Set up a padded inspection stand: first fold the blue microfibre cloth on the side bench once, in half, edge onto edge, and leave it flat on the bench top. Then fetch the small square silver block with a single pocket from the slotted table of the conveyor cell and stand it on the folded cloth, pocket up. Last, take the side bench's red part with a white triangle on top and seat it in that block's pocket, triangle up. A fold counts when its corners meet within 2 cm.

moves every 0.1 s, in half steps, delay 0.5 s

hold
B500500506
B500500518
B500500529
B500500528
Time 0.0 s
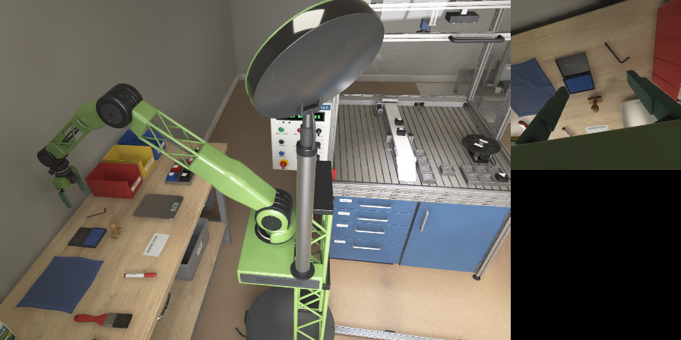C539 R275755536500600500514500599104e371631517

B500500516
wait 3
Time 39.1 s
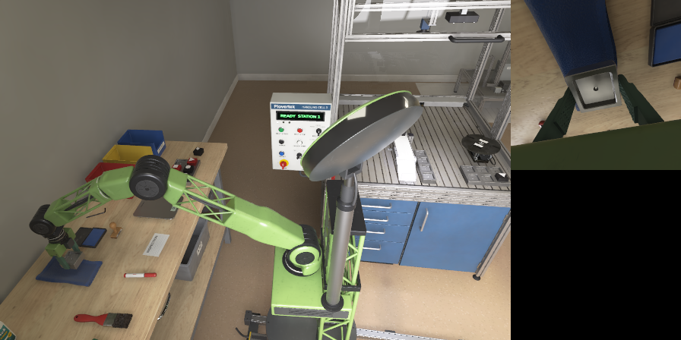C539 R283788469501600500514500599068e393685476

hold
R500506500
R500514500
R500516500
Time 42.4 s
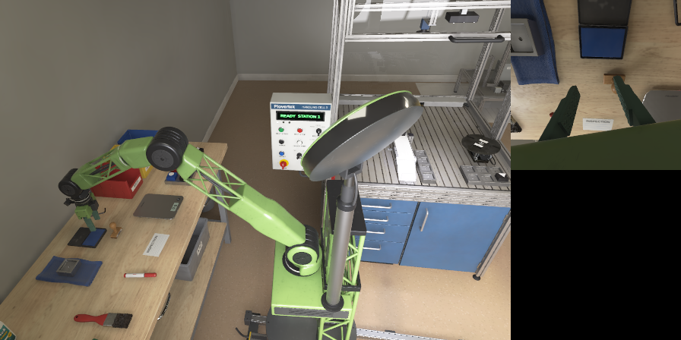C539 R305771512500600499485501599058e412664500

R548500582501484498500
R537500564501488498500
R525500543500492500500
R512500521
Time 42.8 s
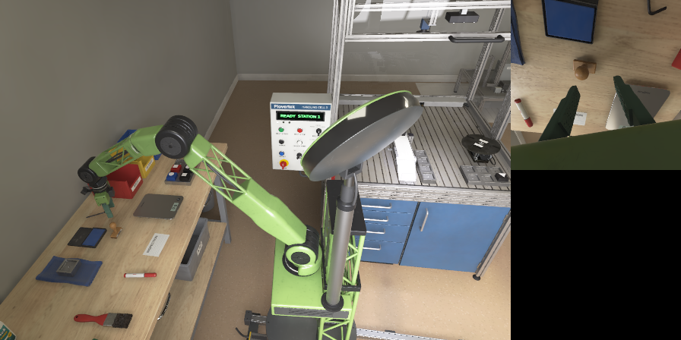C539 R318771534499600500470500595058e419659510

R504500507
hold
hold
B500500499
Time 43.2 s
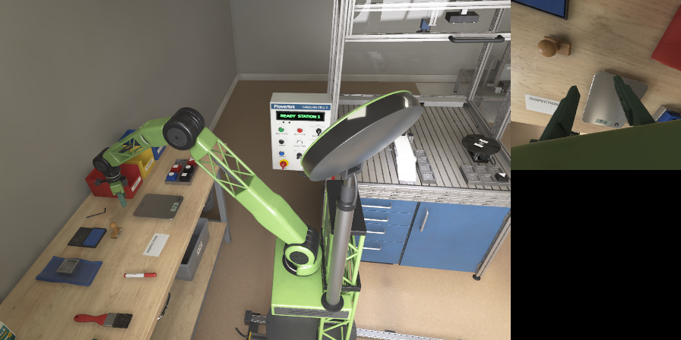C539 R325771546500600500463500593058e424657517

B500500492
B500500480
B500500465
B500500451
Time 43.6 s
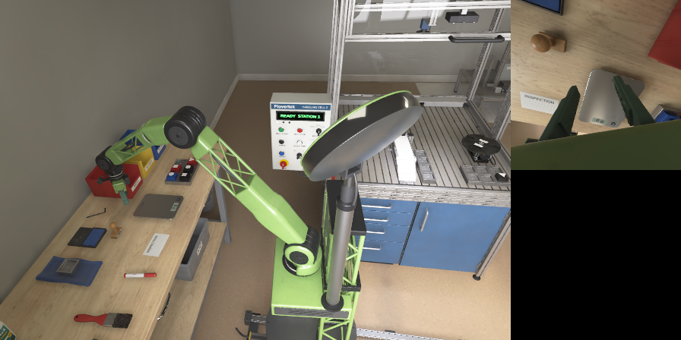C539 R325771547500600500463500593058e424656517

B500500440
B500500432
B500500427
B500500426
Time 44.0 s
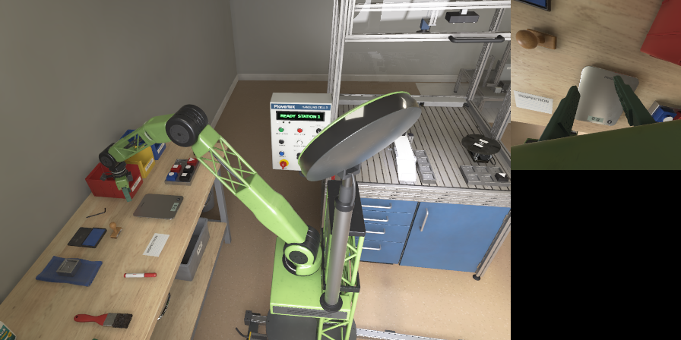C539 R329771559500600500468500595058e426656524

B500500427
B500500432
B500500439
B500500450
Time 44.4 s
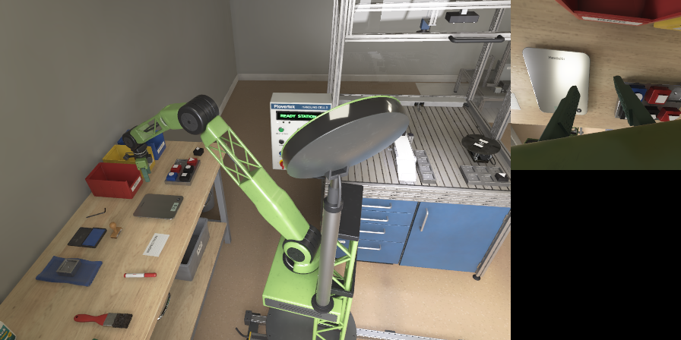C539 R348771599500600500487500599058e436656546

B500500463
B500500477
hold
hold
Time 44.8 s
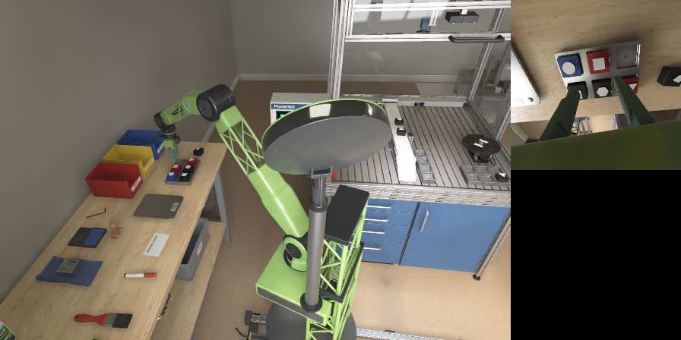C539 R378771640500600500509500600058e451656567

hold
hold
R500502500
R499516496
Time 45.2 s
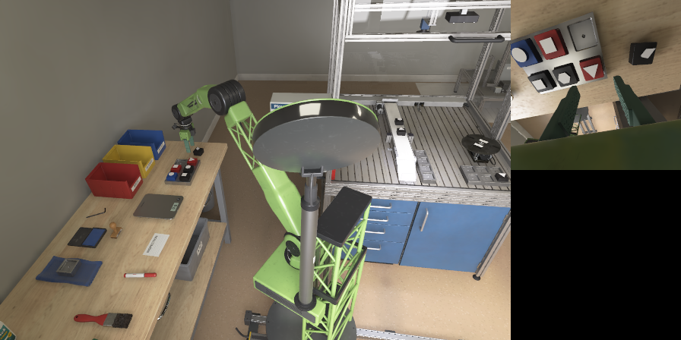C539 R388771650499600500515500599058e458656574

R496534495500498500500
R496548493
R496554493500498500500
R498546492
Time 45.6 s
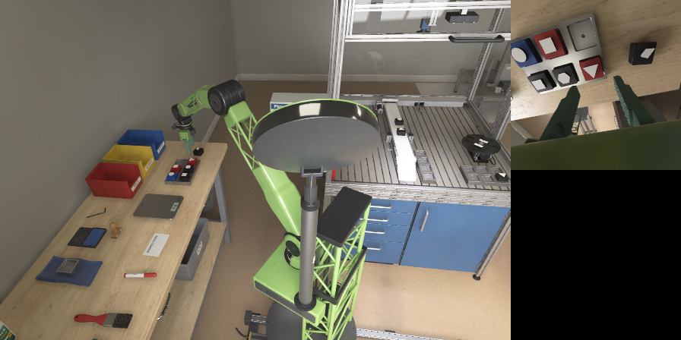C539 R387771649500600500515500599058e458656574

R498534494
R499514496
R498504501
R500500500
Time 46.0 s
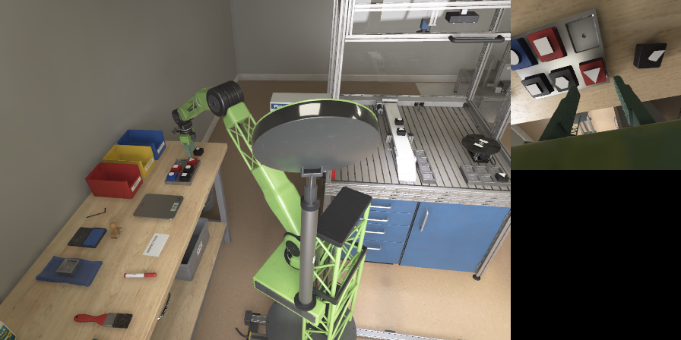C539 R386781648500600500514500599058e455659576

hold
R500500500
R500506500
R500512500
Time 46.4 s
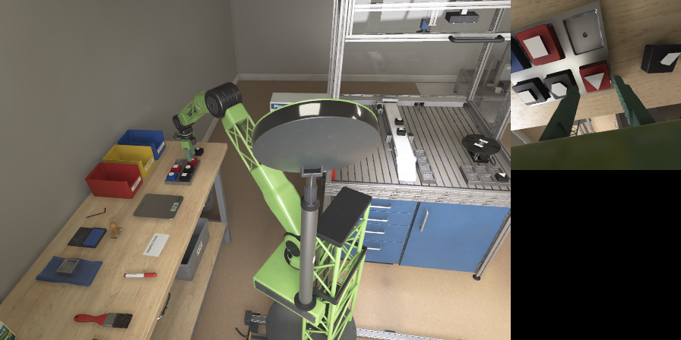C539 R386785647500600500514500599058e454660576

R500518500
R500524500
R500526500
R500524500
R500520500
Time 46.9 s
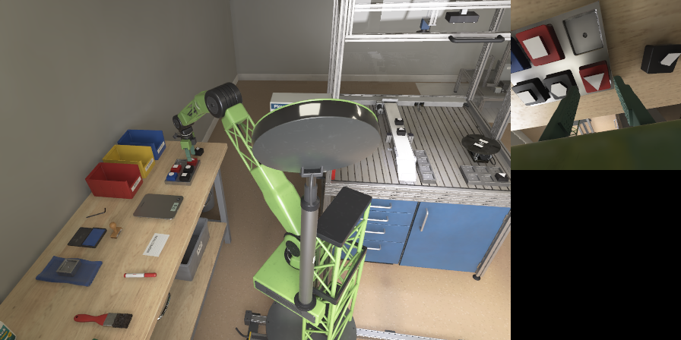C539 R386786647500600500514500599058e453661577

R498516501
R498510501
R500506500
hold
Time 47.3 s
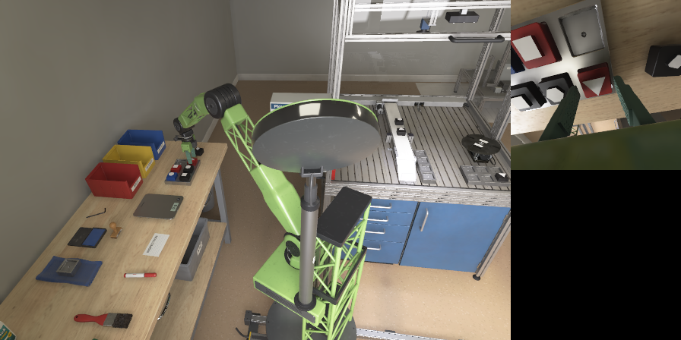C539 R386791647500600500514500599058e452663578

hold
R500500500500500500479
hold
hold
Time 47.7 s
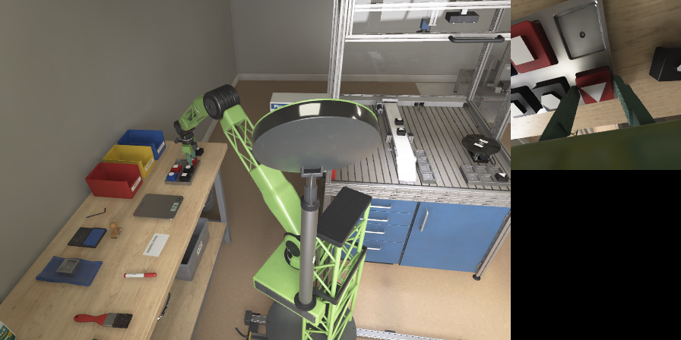C539 R386794647500600500514500599058e451664579

hold
hold
hold
hold
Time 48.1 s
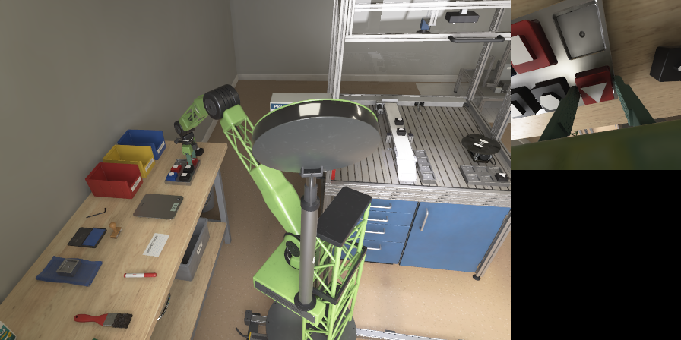C539 R386794647500600500514500599052e451664579

hold
R500476500
R500450500
R500420500
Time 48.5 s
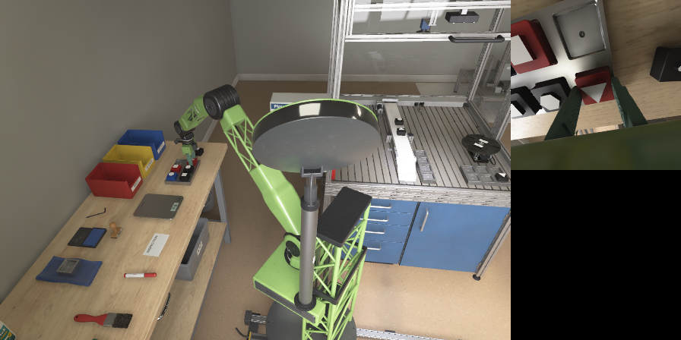C539 R386794647500600500514500599049e451664579

R497410497
R480420474500506500500
R461444451500514500500
R444472433499522498500
R437486424500526500500
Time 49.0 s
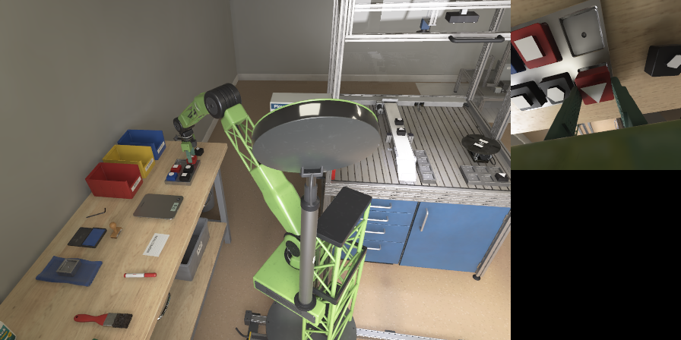C539 R386785647500600500514500599049e454660576

R434496419500528500500
R436498418500528500500
R434500419500528500500
R434500419498526501500
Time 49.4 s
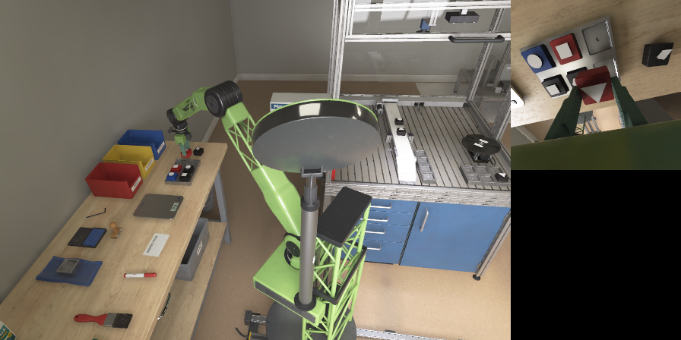C539 R377771636500600500526500597049e454655568

R437500422498526501500
R442500427500524500500
R455500442500518500500
R468500461500512500500
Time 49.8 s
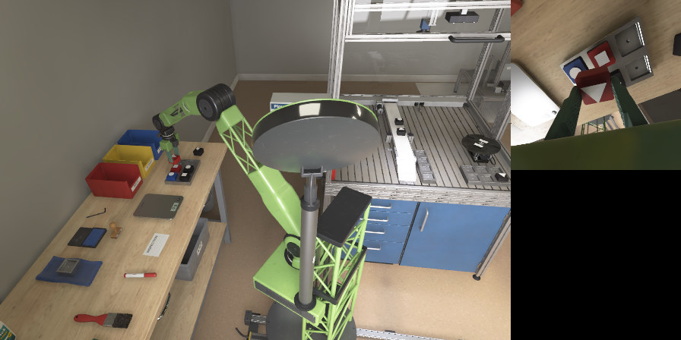C539 R363771619500600500545499589049e447655559

R484500482498508501500
hold
hold
B500500501
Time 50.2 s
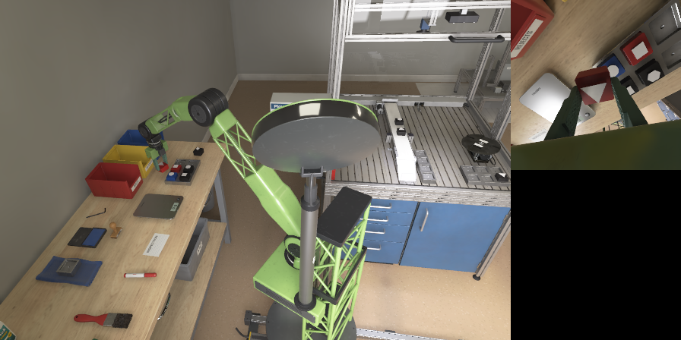C539 R353771605501600500557499582049e440656551

B500500508
B500500521
B500500536
B500500550
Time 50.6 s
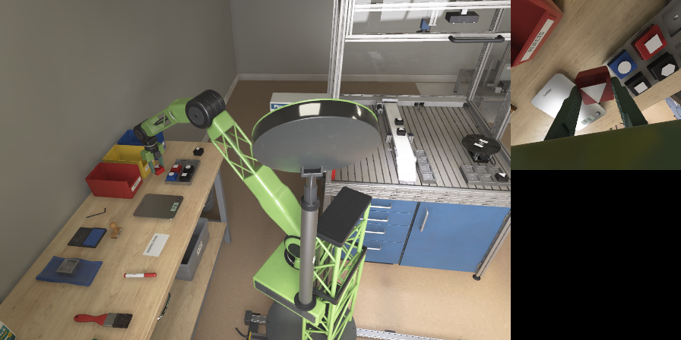C539 R351771603500600499560500580049e439656550

B500500560
B500500568
B500500572
R499498498501500502500 B500500573
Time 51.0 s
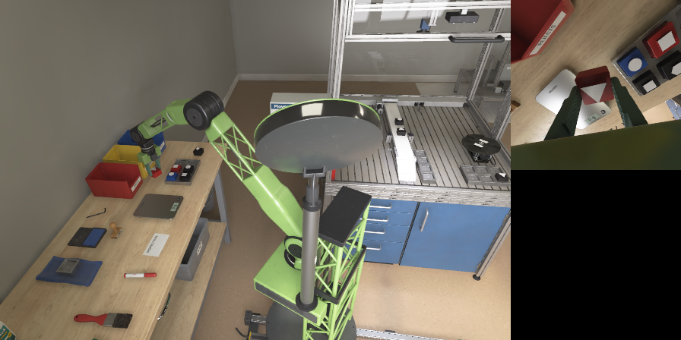C539 R344771592500600499556500583049e435656544

B500500570
B500500564
R501500502 B500500555
B500500544
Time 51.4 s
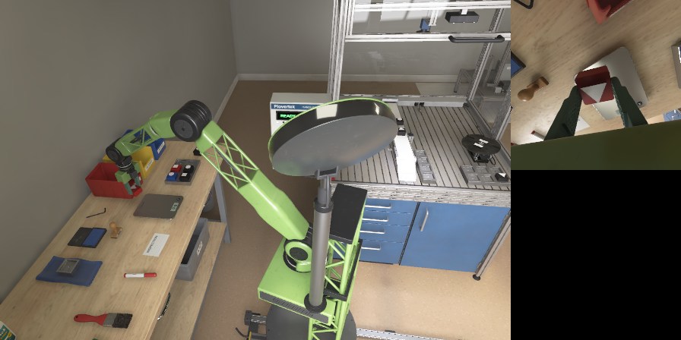C539 R327771551501600500538500592049e426656521

B500500530
B500500515
hold
hold
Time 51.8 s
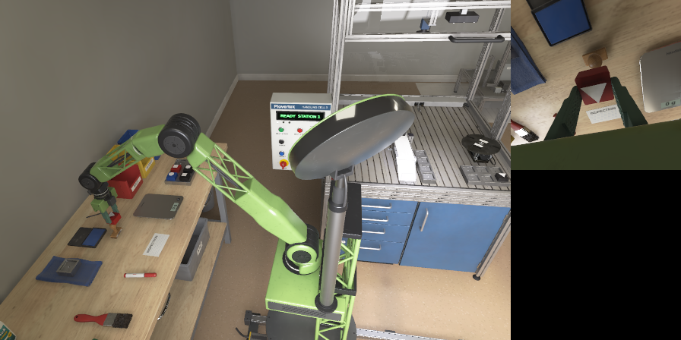C539 R318771507500600500520500598049e421656498

hold
hold
R479500485
R456502469
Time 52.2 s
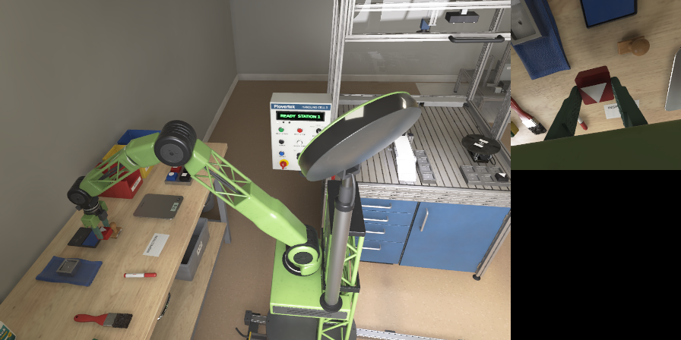C539 R318771494500600500514500599049e421656490

R433506452
R420504444
R412506439
R412512439
